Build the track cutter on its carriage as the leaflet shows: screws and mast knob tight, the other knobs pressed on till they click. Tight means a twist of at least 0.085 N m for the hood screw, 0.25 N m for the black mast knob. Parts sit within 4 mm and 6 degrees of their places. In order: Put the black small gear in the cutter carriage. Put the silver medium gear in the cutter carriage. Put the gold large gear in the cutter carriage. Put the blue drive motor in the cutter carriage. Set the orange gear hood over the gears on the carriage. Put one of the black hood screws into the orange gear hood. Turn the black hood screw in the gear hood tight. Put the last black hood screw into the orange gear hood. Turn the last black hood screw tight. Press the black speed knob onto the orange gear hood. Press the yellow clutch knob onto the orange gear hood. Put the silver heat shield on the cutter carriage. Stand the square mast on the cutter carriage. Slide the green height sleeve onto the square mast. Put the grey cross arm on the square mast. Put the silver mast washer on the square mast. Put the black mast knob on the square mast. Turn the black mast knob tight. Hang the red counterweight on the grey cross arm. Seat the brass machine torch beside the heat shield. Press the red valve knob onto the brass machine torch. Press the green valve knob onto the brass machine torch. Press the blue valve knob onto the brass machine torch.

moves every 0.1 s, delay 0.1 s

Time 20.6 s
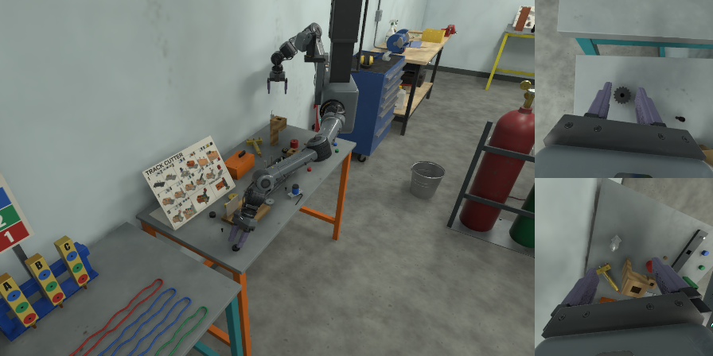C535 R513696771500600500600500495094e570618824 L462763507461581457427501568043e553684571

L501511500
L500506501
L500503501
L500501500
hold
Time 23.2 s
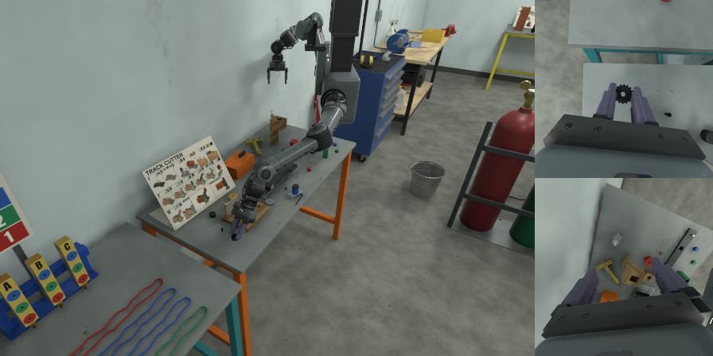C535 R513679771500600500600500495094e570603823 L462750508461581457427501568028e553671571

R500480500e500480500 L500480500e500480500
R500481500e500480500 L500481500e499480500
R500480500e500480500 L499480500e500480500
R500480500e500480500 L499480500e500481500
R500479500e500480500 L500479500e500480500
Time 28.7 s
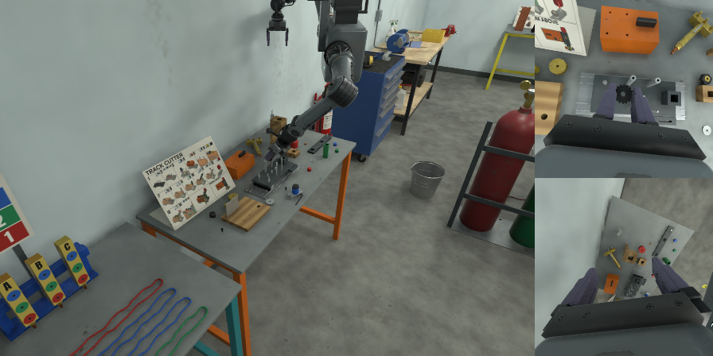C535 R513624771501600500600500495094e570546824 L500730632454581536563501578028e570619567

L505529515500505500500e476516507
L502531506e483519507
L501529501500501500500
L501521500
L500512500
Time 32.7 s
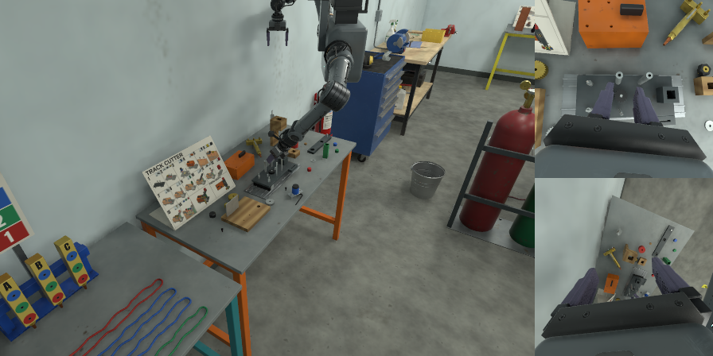C535 R513624771500600500600500495094e570545824 L502735636457581539568501573036e564624569

L499488477492507495500
L498504465489511493519
L497517455487513491500
L497523451485515490500
L498526448483516489500
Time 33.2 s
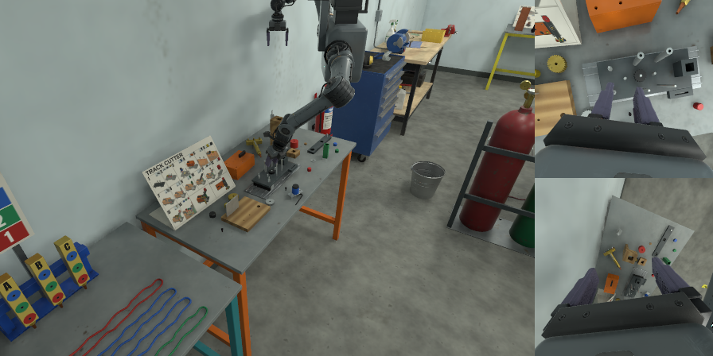C535 R513624771500600500600500495094e570545824 L501736616476593527583505556037e565620568

L497527447483515489500e470508508
L496527450484514490500e466509511
L496526454485514491500
L499525465488511493500
L499524476492507495500
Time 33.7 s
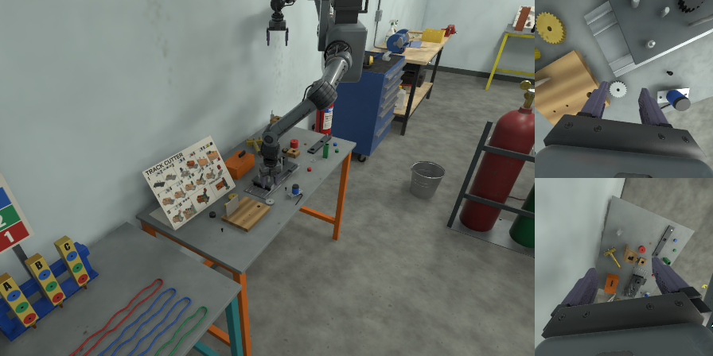C535 R513624771500600500600500495094e570545824 L500751591497600504595501532055e549625574

L500522487495503497500
L500519496
L501514500
L500508500
L500503500
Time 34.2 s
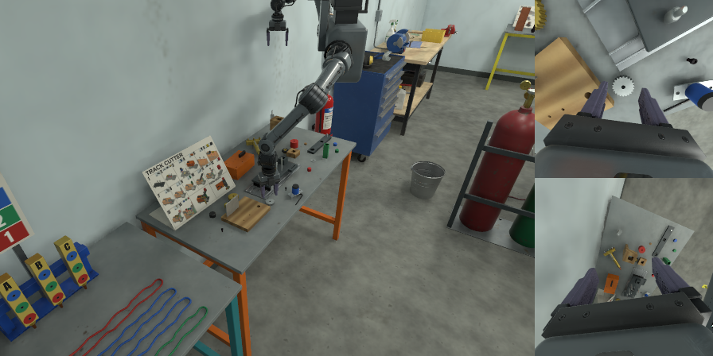C535 R513624771501600500600499495094e570545824 L500759587500600500596500529055e544630577

hold
hold
hold
L500503500
L500506500
L500511500500501500500
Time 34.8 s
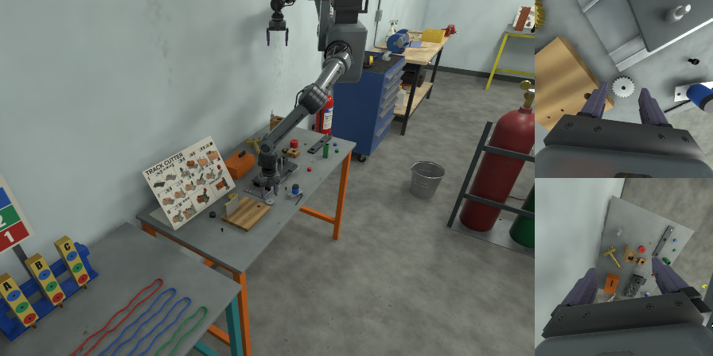C535 R513624771500600500600500495094e570545824 L500760587500600499596500530055e544631578

L499515500
L500517500
L500516500
L501512500
L500507500
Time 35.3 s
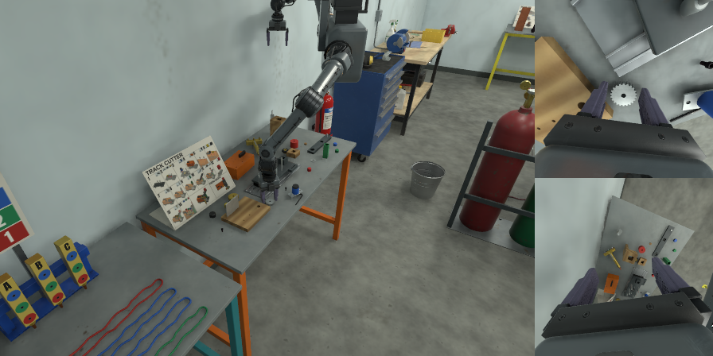C535 R513624771500600500600500495094e570545824 L500769587500600499596500529055e540636581

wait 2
L500500500500500500460
L500500500500500500460
L500500500500500500460
hold
L500500500500500500460
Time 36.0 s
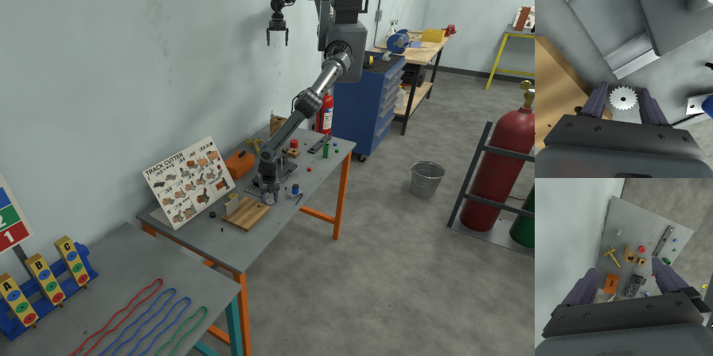C535 R513624771500600500600500495094e570545824 L500770587500600499596500529050e540637582

L500500500500500500490
L500500500500500500490
L500500500500500500490
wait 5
L500495500
L500489500
L500480500
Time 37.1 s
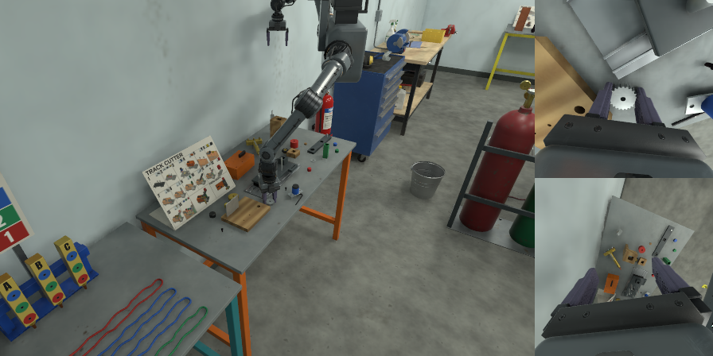C535 R513624771500600500600500495094e570545824 L500769587500600499596500529041e541636581

L500471500
L500463500
L500460503
L501463510500501500500
L503467520500502500500
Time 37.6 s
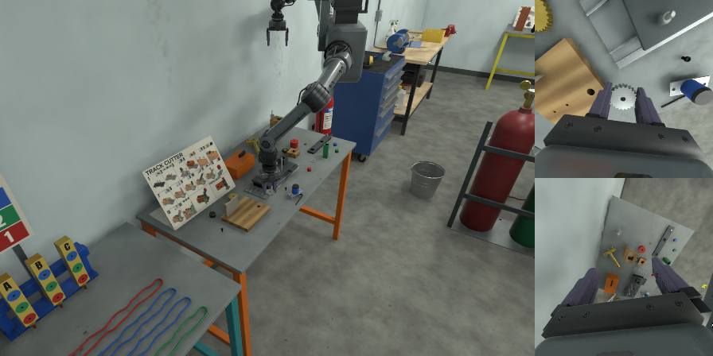C535 R513624771500600500600500495094e570545824 L500750588499600499596501529041e549625574

L505474532500503499500
L505479542500503500500e497493500
L505482548500504500500
L506483550501504500500
L507485552501504499500
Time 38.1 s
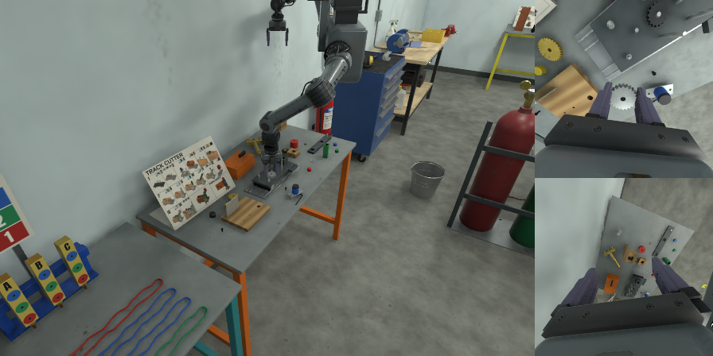C535 R513624771501600500600499495094e570546824 L503738606499600499597501523041e550622573

L508485552500505499500
L507485552500505500500
L507486550500504500500e472501516
L506492543500504500500e471502519
L504500535500503500500
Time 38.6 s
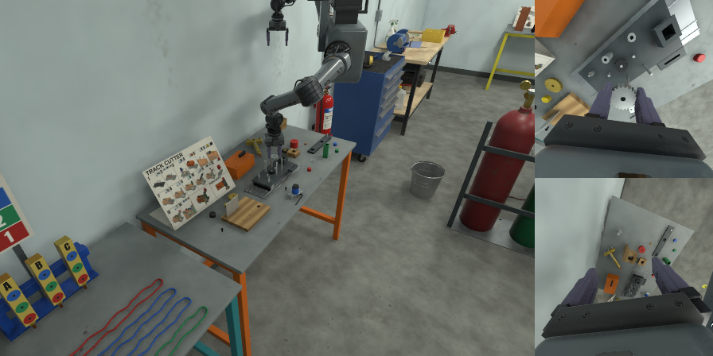C535 R513624771501600500600499495094e570545824 L507730634499600499599501515041e538623579

L504511523
L503521513500501500500
L501529505
L500532502
L499531500
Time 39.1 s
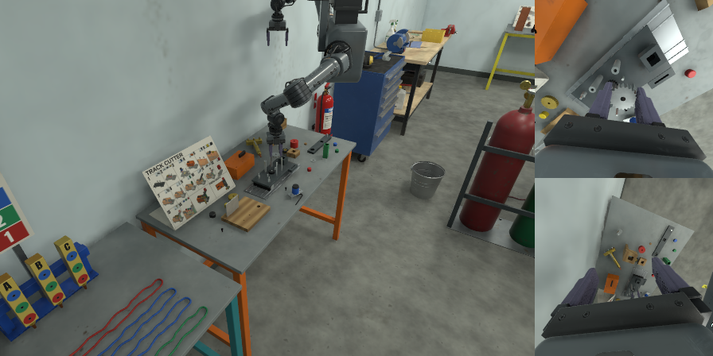C535 R513624771501600500600499495094e570545824 L509740646500600499599500512041e528630588

L499527499
L500520499
L500512500
L500505500
hold
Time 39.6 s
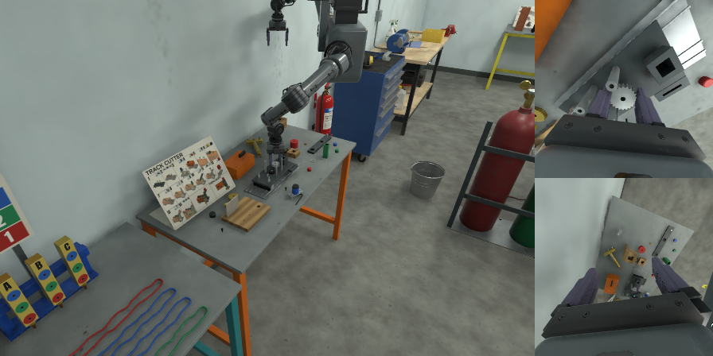C535 R513624771500600500600500495094e570545824 L508751646499600499599501512041e527635591

hold
hold
L500501500
L500502500
L500504500
L499505500500501500500
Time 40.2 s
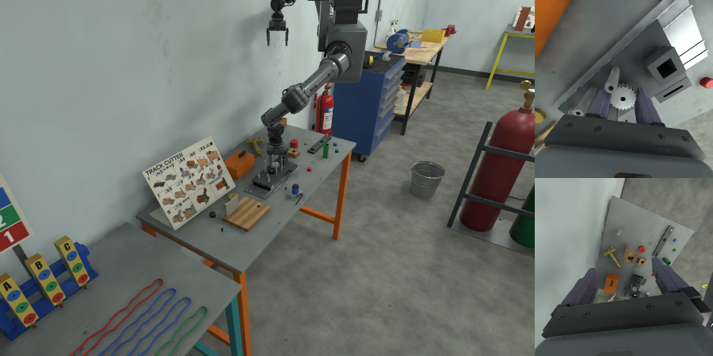C535 R513624771500600500600500495094e570546824 L508752646499600499599501512041e527636591

L500505500
L500504500
L500504500
L500505500
L500505500
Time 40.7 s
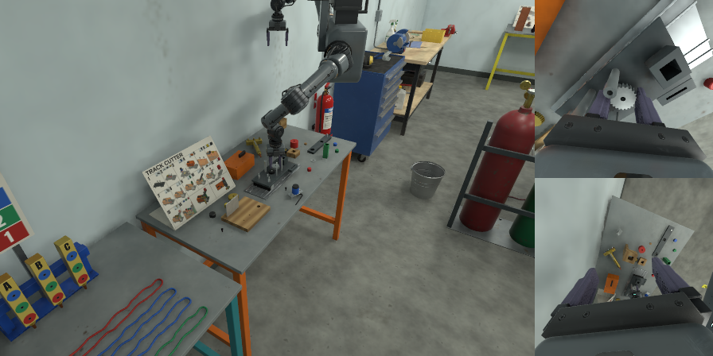C535 R513624771500600500600500495094e570545824 L508755646499600499599501511041e527637592

L500505500
L500504500
L500503500
hold
hold
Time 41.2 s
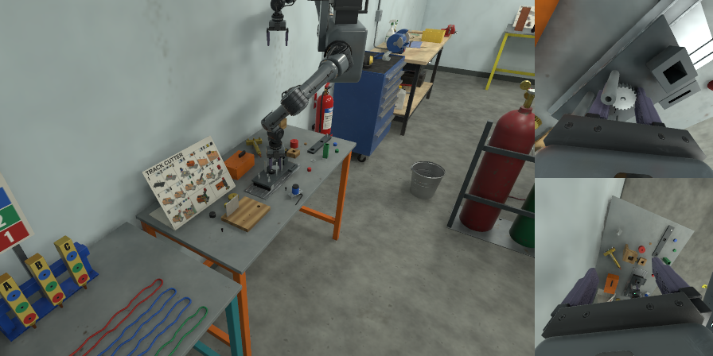C535 R513624771500600500600500495094e570545824 L508758646499600499599501511041e527639592

hold
L500500500501500500514
L500500500501500500508
L500500500
hold
hold
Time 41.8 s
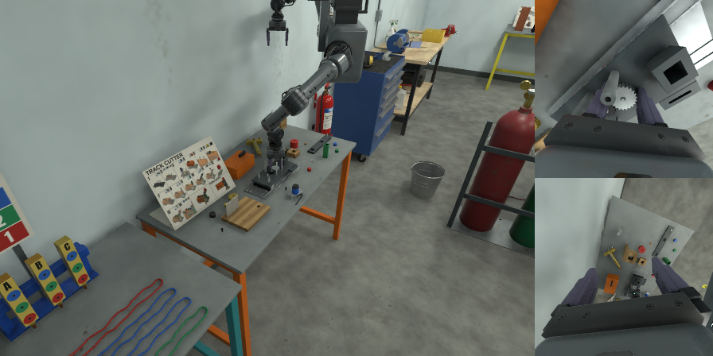C535 R513624771500600500600500495094e570545824 L508758646499600500599501511049e527638592

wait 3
L500496500
L500490500
L500480500e499487496
L501472500
L500465501
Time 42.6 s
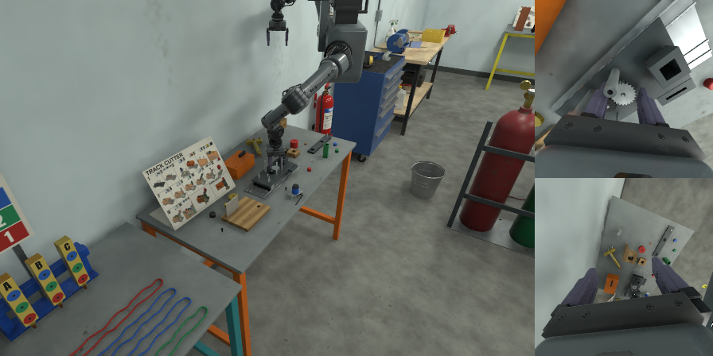C535 R513624771501600500600499495094e570545824 L508753646499600500599501511049e527635591

L501461500
L501461496
L502465490499500499500
L504474480
L506484470
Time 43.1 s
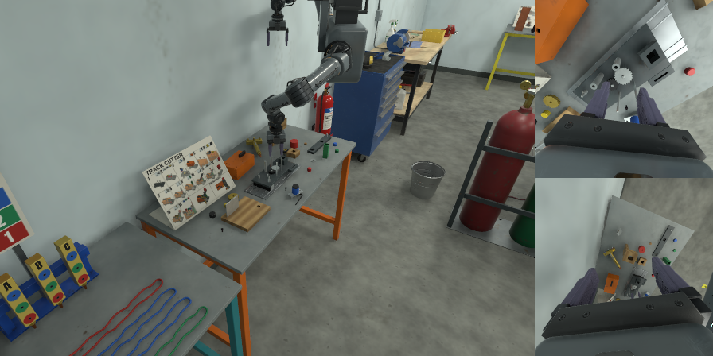C535 R513624771500600500600500495094e570546824 L509731643499600500599501511049e534624582

L510493457
L512499450
L512502447
L512503447
L512502447
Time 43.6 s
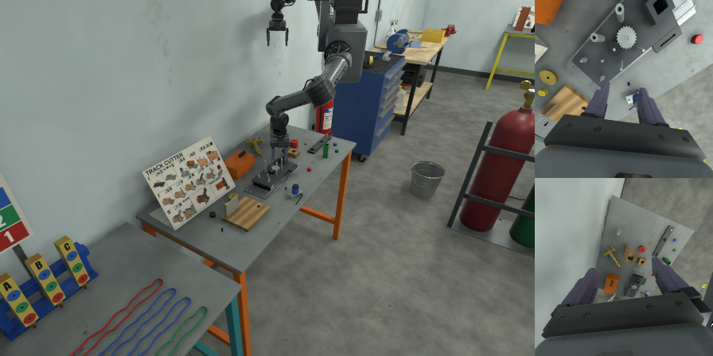C535 R513624771500600500600500495094e570546824 L514728621500600500599500511049e553620572

L511502448
L511502448
L511502448
L512503447
L511503447
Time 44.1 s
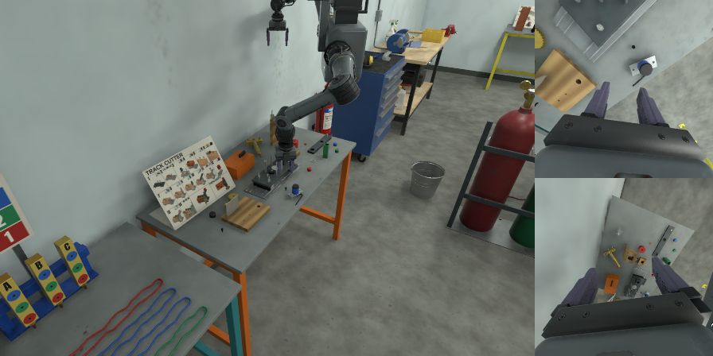C535 R513624771500600500600500495094e570546824 L520730592500600500599500511049e573616567

L511502448
L511502451e515499500
L508501465e510501501
L504500481
L502500489
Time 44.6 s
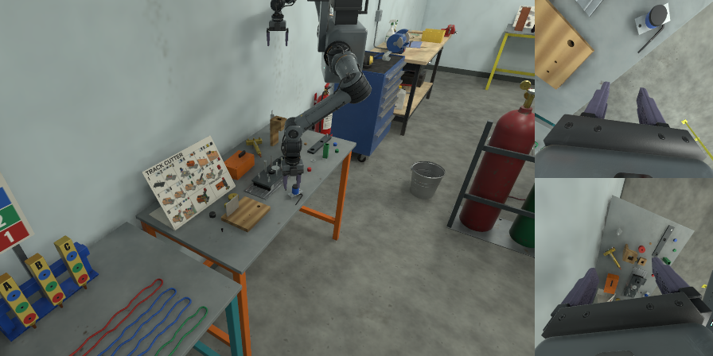C535 R513624771501600500600499495094e570546824 L526731566500600500599500511049e583615566

R500500500 L503501488e499495499
Re499499500 L503501488e495491500
Re500500501 L502501489e493490500
Re500501501 L503501489e493491500
Re500500500 L503500489e494490500
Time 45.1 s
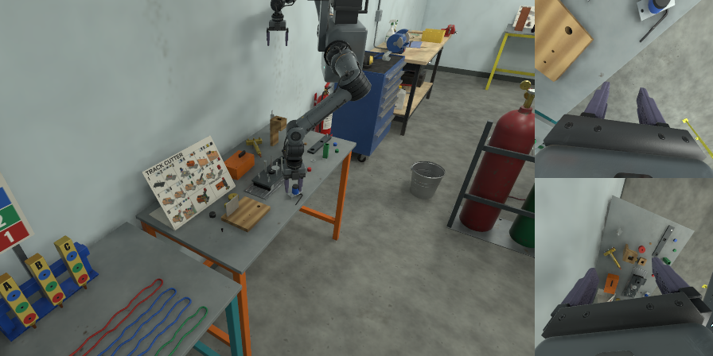C535 R513624771500600500600500495094e570545824 L527731559500600500599500511049e581611566

L503501488e494492501
Re499500500 L503501487e492492501
L503501485e491491501
L505502484e492493501
L504502484e492494501
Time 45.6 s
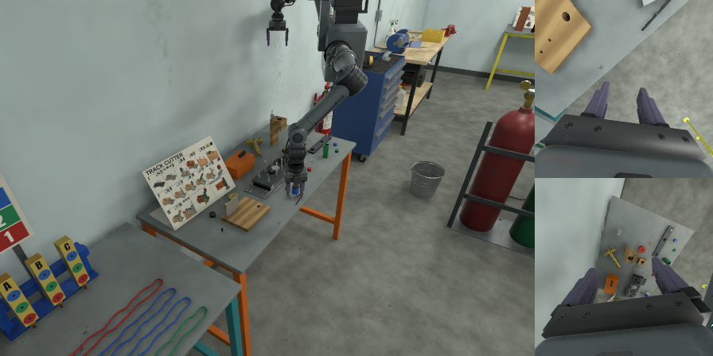C535 R513624771500600500600500495094e569545824 L528732552500600500599500511049e577607566

L504502484e492496501
L504503483e491496501
L504506483e490500501
L503509488e490503501
L502509494e495506500
